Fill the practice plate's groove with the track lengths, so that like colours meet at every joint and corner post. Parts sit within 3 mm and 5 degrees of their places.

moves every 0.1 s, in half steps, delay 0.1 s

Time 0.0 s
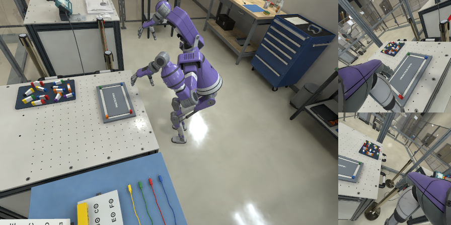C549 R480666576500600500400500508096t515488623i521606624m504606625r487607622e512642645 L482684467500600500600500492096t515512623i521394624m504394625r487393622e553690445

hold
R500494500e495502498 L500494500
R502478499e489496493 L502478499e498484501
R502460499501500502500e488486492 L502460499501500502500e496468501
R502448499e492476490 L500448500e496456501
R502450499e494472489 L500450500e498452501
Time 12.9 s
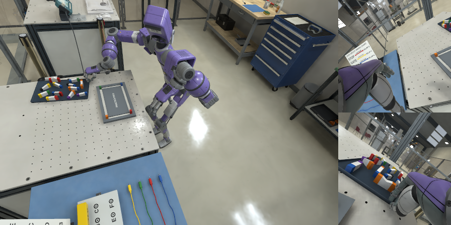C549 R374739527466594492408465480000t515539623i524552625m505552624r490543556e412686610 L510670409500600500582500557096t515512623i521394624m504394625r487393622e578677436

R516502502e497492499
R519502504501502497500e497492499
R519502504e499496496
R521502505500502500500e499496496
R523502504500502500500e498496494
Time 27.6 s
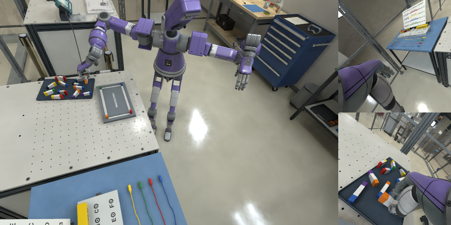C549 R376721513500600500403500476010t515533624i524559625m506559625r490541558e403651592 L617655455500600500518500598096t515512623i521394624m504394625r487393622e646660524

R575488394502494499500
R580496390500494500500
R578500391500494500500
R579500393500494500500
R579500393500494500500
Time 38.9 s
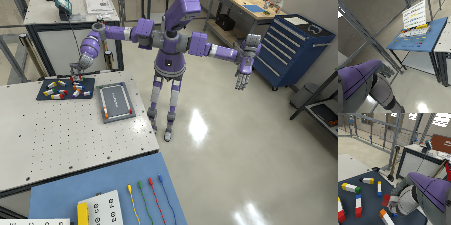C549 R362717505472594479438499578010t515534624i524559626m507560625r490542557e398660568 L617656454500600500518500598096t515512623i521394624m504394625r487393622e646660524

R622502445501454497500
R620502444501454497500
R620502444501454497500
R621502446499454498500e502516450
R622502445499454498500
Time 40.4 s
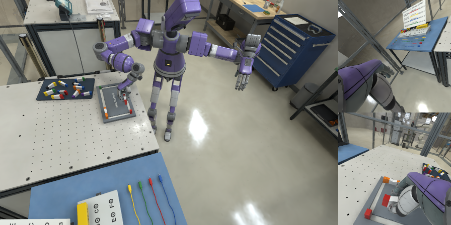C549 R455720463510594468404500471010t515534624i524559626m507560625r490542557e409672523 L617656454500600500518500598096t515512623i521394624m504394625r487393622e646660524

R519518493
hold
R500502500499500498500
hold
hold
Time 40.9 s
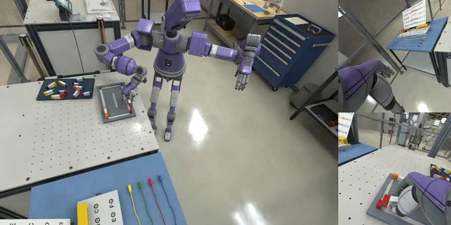C549 R460723461512594468407500464010t515534624i524559626m507560625r490542557e412673520 L617656454500600500518500598096t515512623i521394624m504394625r487393622e646660524

R496504501501504502500
R495512504501508504500e507496489
R496522501e508494488
R497528499e506498493
R499532498e506510498
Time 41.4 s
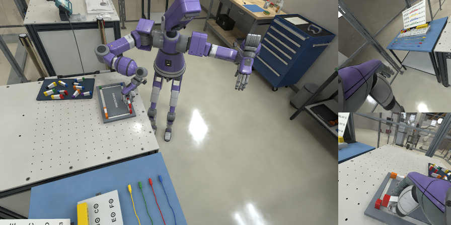C549 R459726461510594469406499467010t515534624i524559626m507560625r490542557e413673519 L617656454500600500518500598096t515512623i521394624m504394625r487393622e646660524

R502532499500500500500e504514499
R501526497e505510496
R501518497
R501512497
R501508497
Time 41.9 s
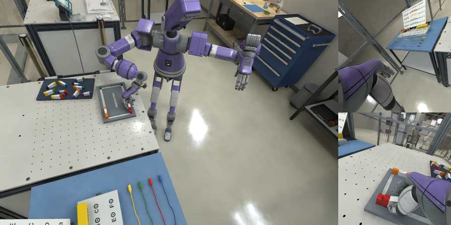C549 R459733461510594468405499467010t515534624i524559626m507560625r490542557e414675518 L617656454500600500518500598096t515512623i521394624m504394625r487393622e646660524

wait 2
R500500500
hold
Rt501505499i499497499r500501500
Rt500502500i500499500m500499500r500501500
Rt500499500i500501500m500501500r500499500
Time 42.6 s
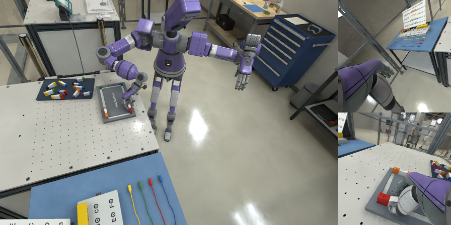C549 R459734460510594468405499467011t515534625i524559626m507560625r490542557e414676518 L617656454500600500518500598096t515512623i521394624m504394625r487393622e646660524

R500500500t500499500i500502500m500502500r500499500
Rt500498500i500502500m500502500
Rt500498500i500503500m500503500
Rt500497500i500503500
Ri500503500r500499504
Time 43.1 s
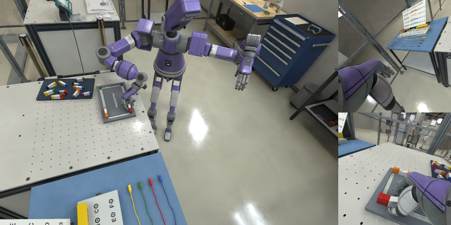C549 R459734460510594468405499467016t515531625i524562626m507563626r490541557e414676518 L617656454500600500518500598096t515512623i521394624m504394625r487393622e646660524

Rt500499500r500499506
hold
Rr500500505
hold
hold
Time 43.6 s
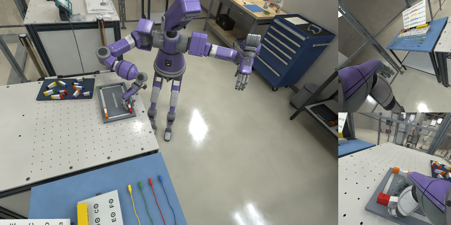C549 R459734460510594468405499467020t515529625i524564626m507564626r490540564e414676518 L617656454500600500518500598096t515512623i521394624m504394625r487393622e646660524

R500482500t500499500i500501500m500502500
R498460501
R493440503500504500500
R481432512503514501500e491446499
R451442527505534502500e488426502
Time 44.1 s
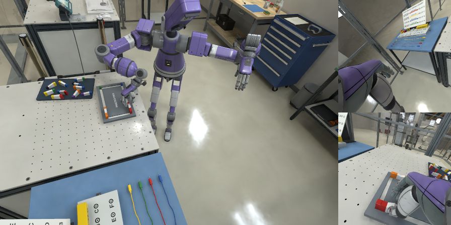C549 R458725461509594468405499469022t514529625i524565626m507566626r490540566e413672518 L617656454500600500518500598096t515512623i521394624m504394625r487393622e646660524

R416460543509554501500e481418518
R394482553511566500500e474428533
R387492556513570499500e478440538
R383498559512572498500e475458548
R385500559512574498500e473474553
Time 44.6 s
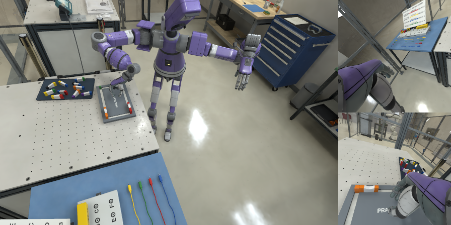C549 R435718473494597475402499519022t514528625i524565626m507566626r490540566e408655524 L617656454500600500518500598096t515512623i521394624m504394625r487393622e646660524

R387502558511572496500e476492554
R385500557511572494500
R383500557509572495500
R383500557508572493500
R383500557508572493500
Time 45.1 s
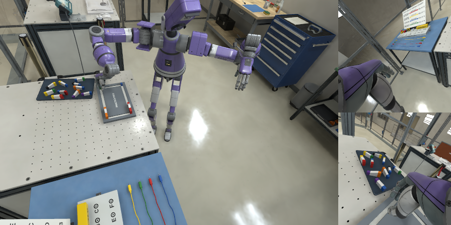C549 R405718488488599489433500574022t514528625i524565626m507566626r490540566e402653539 L617656454500600500518500598096t515512623i521394624m504394625r487393622e646660524

R385500557505570492500
R383500559503570492500
R383502559503570490500
R387504558503568490500
R392506554501564491500e505502479
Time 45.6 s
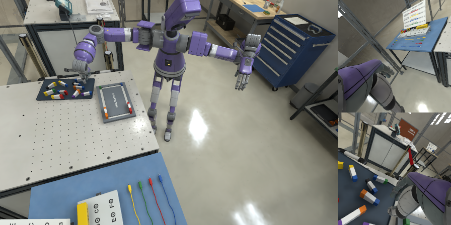C549 R375718504495600499490500600022t514528625i524565626m507566626r490540566e399656548 L617656454500600500518500598096t515512623i521394624m504394625r487393622e646660524

R404518547500556494500
R422528536497546497500
R448538526499530498500
R476540509500514500500
R494530500
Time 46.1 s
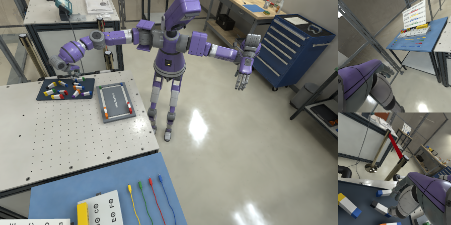C549 R356724514501600500531500595022t514528625i524565626m507566626r490540566e402660538 L617656454500600500518500598096t515512623i521394624m504394625r487393622e646660524

hold
hold
hold
R500510496
R504520494
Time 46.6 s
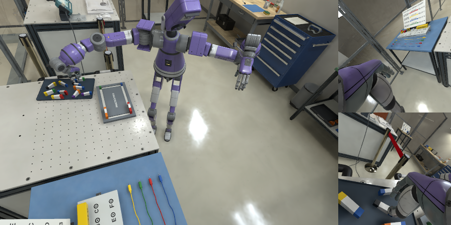C549 R355727514500600500532500595022t514528625i524565626m507566626r490540566e403662535 L617656454500600500518500598096t515512623i521394624m504394625r487393622e646660524

R504536494
R501546497t501501500i500498500m500498500
R500540500
R500524500
hold
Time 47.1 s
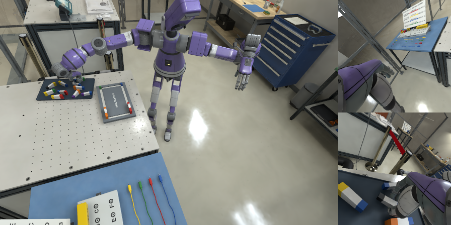C549 R356736513500600500532500595020t515529625i524564626m507564626r490540566e405667532 L617656454500600500518500598096t515512623i521394624m504394625r487393622e646660524

hold
hold
Rt500506500i500493500m500494500
hold
Rt500506499i500492499m500494499
Rt500503499i499496499m499499499
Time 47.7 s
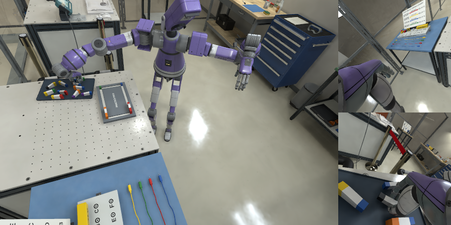C549 R356737513500600500531500595012t515533625i524559627m507560626r490540566e405668531 L617656454500600500518500598096t515512623i521394624m504394625r487393622e646660524

Rt500507497i499495498m499497498r500500499
Rt501510497r500500497
hold
Rm500496499r500500497
Ri499495498r500500497
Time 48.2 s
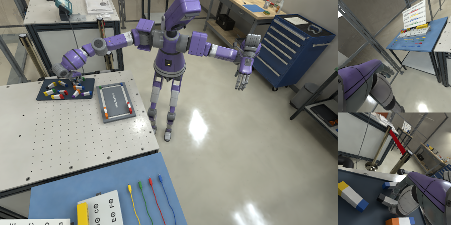C549 R356737513500600500531500595010t515533624i524558626m506559625r490540563e405668531 L617656454500600500518500598096t515512623i521394624m504394625r487393622e646660524

hold
Rr500500497
R500490500
R500472500
R500450500r500501499
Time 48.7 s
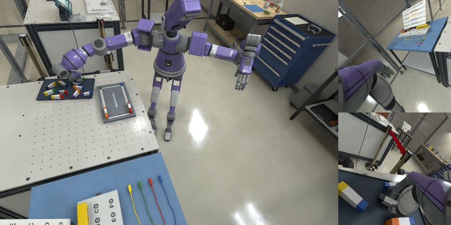C549 R356736513500600500531500595010t515533624i524558626m506559626r490540559e405668531 L617656454500600500518500598096t515512623i521394624m504394625r487393622e646660524

R500430500
R513428495500490500500
R539440485500474500500r500501499
R561454479500462500500
R583470471500448500500
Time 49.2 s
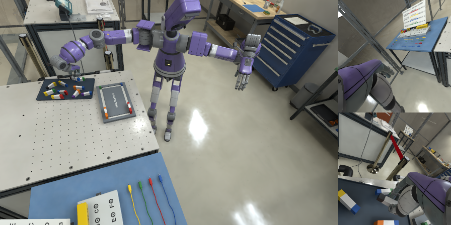C549 R359721511500600500523500597010t515533624i524557626m506559626r490542558e400658541 L617656454500600500518500598096t515512623i521394624m504394625r487393622e646660524

R605484460499434498500
R616496456499426498500e496492517
R623500453501422497500e500488500
R625500452502420499500
R627500452501420497500
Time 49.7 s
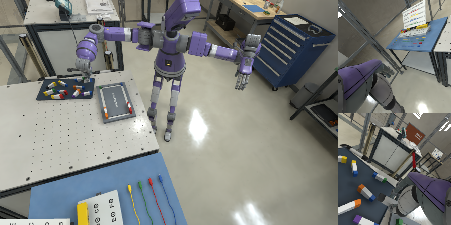C549 R385717502499600499466500594010t515533624i524557626m506559626r490542557e399654550 L617656454500600500518500598096t515512623i521394624m504394625r487393622e646660524

R629502451501418497500
R625502452501420497500
R625502452501420497500e521482436
R627502452501418497500e528480427
R625500452501420497500e532484426
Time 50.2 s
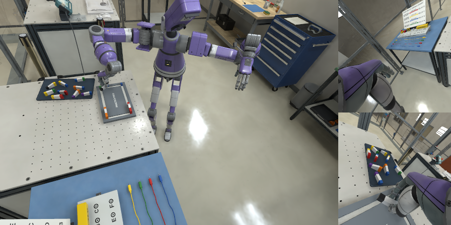C549 R417716490499600500413499549010t515533624i524557626m506559626r490542557e402652538 L617656454500600500518500598096t515512623i521394624m504394625r487393622e646660524

R626502454501420497500e537486424
R625500452499420498500e546484423
R623500453499422498500e551488425
R618504455499424498500e553492431
R605512460499432498500e547494444
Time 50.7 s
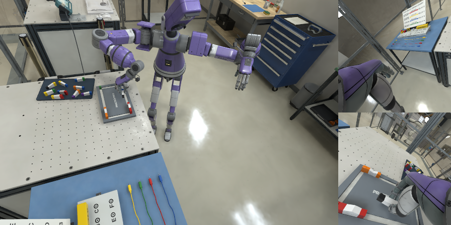C549 R450717478500600500402500479010t515533624i524557626m506559626r490542557e413647518 L617655454500600500518500598096t515512623i521394624m504394625r487393622e646660524

R582518469499446498500
R556524479499464498500
R528522489499482498500t503509498m500496498
R511510494
hold
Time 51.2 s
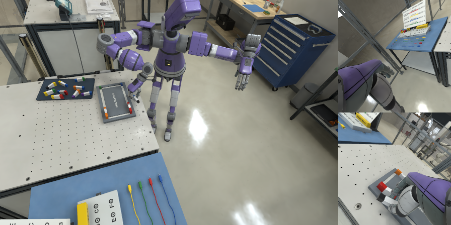C549 R469721471500600500419500441010t515533624i524558626m506559625r490542557e422648507 L617656454500600500518500598096t515512623i521394624m504394625r487393622e646660524

R498500501500500500500
R498500501
B496498493
B488493478
B477487459
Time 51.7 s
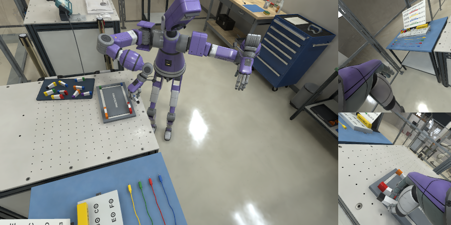C549 R468721471500600500419500441010t516533625i524558626m507558625r490542557e421648508 L617656454500600500518500598096t515512623i521394624m504394625r487393622e645660524

B469483445
Rt500509498 B464481437
B464482438
B470485448
B479489462
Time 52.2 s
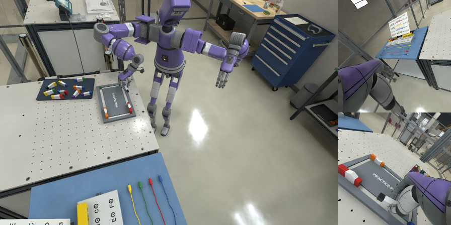C549 R446721501500600500410500457010t515533625i524558626m507558625r490542557e408648545 L589655456500600500536500593096t515512623i521394624m504394625r487393622e631660519

B491494482
hold
hold
hold
hold
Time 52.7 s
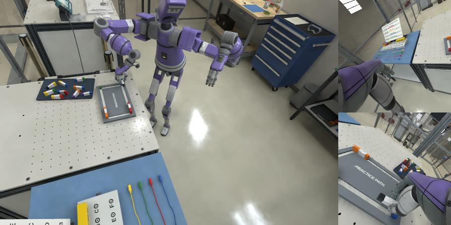C549 R440721511500600500407500464010t515533625i524558626m507558625r490542557e404648559 L580656457500600500543500590096t515512623i521394624m504394625r487393622e625660518

hold
hold
hold
hold
hold
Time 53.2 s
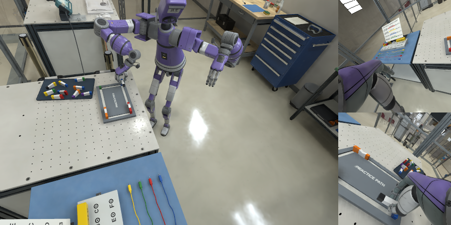C549 R440721511500600500407500464010t515533625i524558626m507558625r490542557e404648559 L580656457500600500543500590096t515512623i521394624m504394625r487393622e625660518

R494510502501504497500
R491520504502506495500
R491524504503506497500
R496524501
R500524500
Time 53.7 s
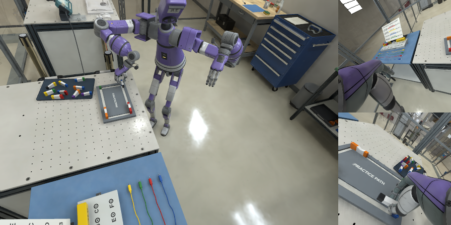C549 R439724512502600501406503467010t515533625i524558626m507558625r490542557e404650560 L580656457500600500543500590096t515512623i521394624m504394625r487393622e625660518

R500524500
R500522500
R501520502
R499518503
R499520503
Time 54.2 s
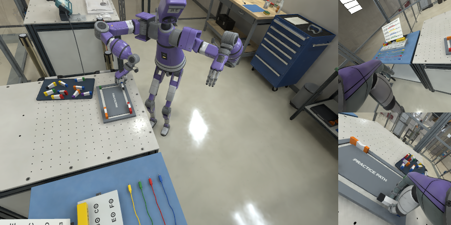C549 R439730512502600502406503467010t515533625i524558626m507558625r490542557e404654558 L580656458500600500543500590096t515512623i521394624m504394625r487393622e625660518

R499518503
R499514503
R499512503
R499510503
R499506503
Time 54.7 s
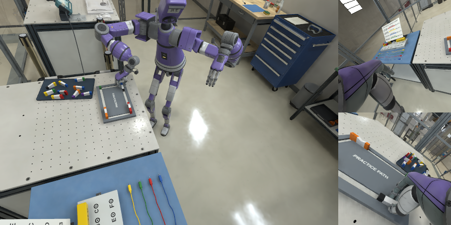C549 R439735513502600502406503467010t515533625i524558626m507558625r490542557e404656558 L580656457500600500543500590096t515512623i521394624m504394625r487393622e625660518

hold
hold
Rt500505499i499498500m500499500
Rt499500500i499500500m500499500
Rt500499500i500501500m500501500
Rt500498500i500502500m500502500
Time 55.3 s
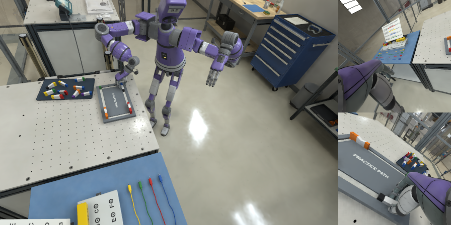C549 R439735513502600501406502467012t515532625i524558626m507559626r490542557e404656558 L580656457500600500543500590096t515512623i521394624m504394625r487393622e625660518

Rt500498500i500503500m500503500
Rt500497500i500504500m500503500
Rt500496500i501506500m500503500
Ri501506500
Rt500496500
hold
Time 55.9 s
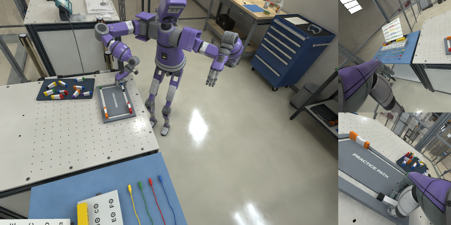C549 R439735513502600502406503467020t515528625i524563625m507563625r490542557e404656558 L580656458500600500543500590096t515512623i521394624m504394625r487393622e625660518

Ri500502501
Rt500500499
Rt500501500
hold
Rt500501500
R500492500t500498500i500507500m500504500r500499504
R500474500t500498500i500508500r500499505
R491456504499508498500t500499500i499504500r500499506
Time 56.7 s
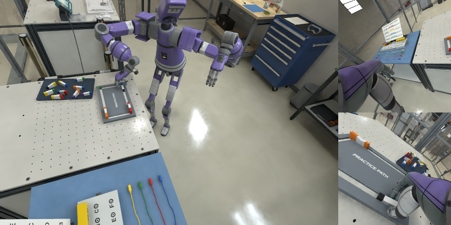C549 R439735513502600502406502467024t515527625i524566626m507564625r490542558e404656558 L580656458500600500543500590096t515512623i521394624m504394625r487393622e625660518

R474442510497520499500i499499500r500499505
R450446521497540499500
R426462530496560501500i500498500e477482547
R409482537496572501500r500500501e477494552
R405494538494576502500e479502551
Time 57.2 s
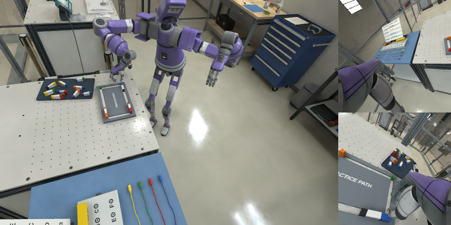C549 R429723517503600498400503493028t515525625i523569626m507567625r490540565e400651567 L580656458500600500543500590096t515512623i521394624m504394625r487393622e625660518

R404500539494578502500
R404500539495578504500
R405500538497576503500
R407500537498576505500
R405500538498576505500
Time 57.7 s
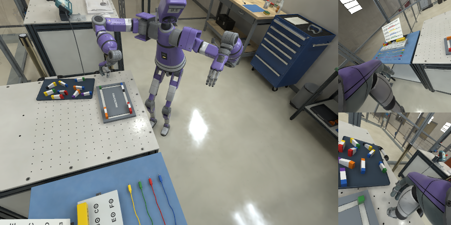C549 R404722527498600493418503558027t515525625i524568626m507567625r490540566e395653579 L580656458500600500543500590096t515512623i521394624m504394625r487393622e625660518

R405500538498578507500
R407500537498576507500
R407500536498576507500e498504507
R405500536498576507500e500502500
R405500536501576508500e503506486
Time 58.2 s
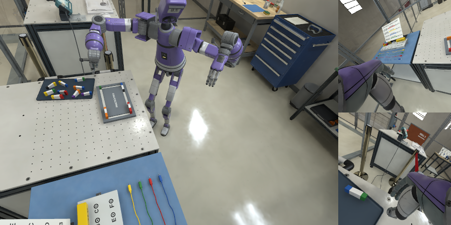C549 R380722537489599496474501597027t515525625i524568626m507567625r490540566e394655584 L580656458500600500543500590096t515512623i521394624m504394625r487393622e625660518

R408504535503574507500
R418510531502566506500
R433516526502554506500
R450520519501540504500
R468518510500524504500
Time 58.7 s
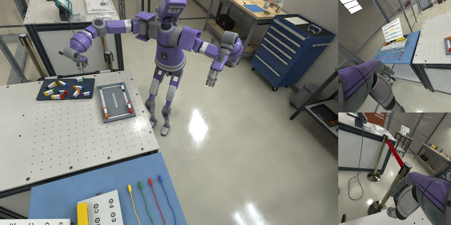C549 R357724545485599506535500594027t515525625i524568626m507567625r490540566e396659577 L580656457500600500543500590096t515512623i521394624m504394625r487393622e625660518

R486510503499510503500
hold
R500500500
hold
B503502502
